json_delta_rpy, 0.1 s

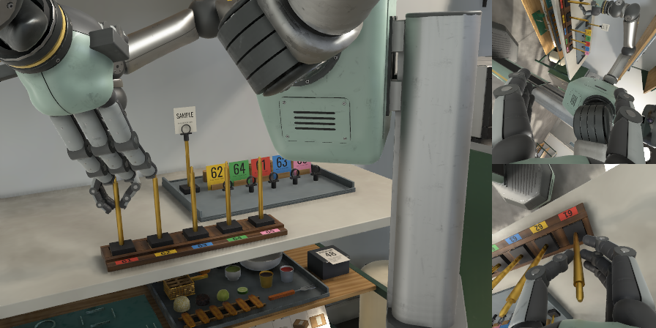R 548 -121 140, 0 0 -100, 92 40 0, 7, tips 0 -8 144, 23 22 146, 0 16 145, -23 22 146. L 206 368 450, 11 -87 -47, 24 -44 87, 126, tips 0 76 145, 23 -74 147, 0 -74 147, -23 -74 147. Base. Camera -89 827 527, 32 -91 -27, -95 -32 -3

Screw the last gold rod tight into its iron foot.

{"right": {"position": {"x": -0.4, "y": 1.0, "z": 0.2}, "rotation": {"roll": 0.0, "pitch": 0.0, "yaw": -6.3}, "grip": 0.00}}
